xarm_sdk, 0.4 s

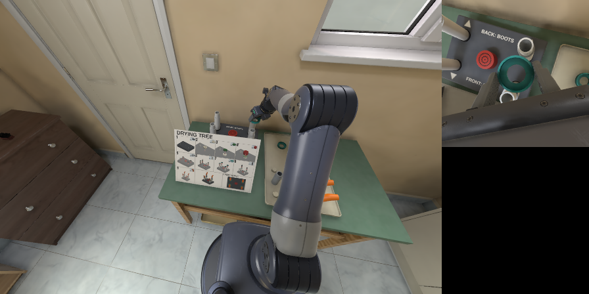R 684 83 237, 41 24 -88, 51 -86 0, 57. Base. Head 10 51. Camera 17 166 769, 63 11 -77, 17 -99 0
arm.set_servo_cartesian([684.4, 83.0, 236.6, 179.9, -28.1, 30.9])
arm.set_gripper_position(440)
base.move(0.0, 0.0, 0.0)
head.move(9.7, 50.6)

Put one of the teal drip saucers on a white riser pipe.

arm.set_servo_cartesian([725.7, 172.8, 262.4, 179.8, -27.9, 24.3])
arm.set_gripper_position(367)
base.move(0.0, 0.1, 0.0)
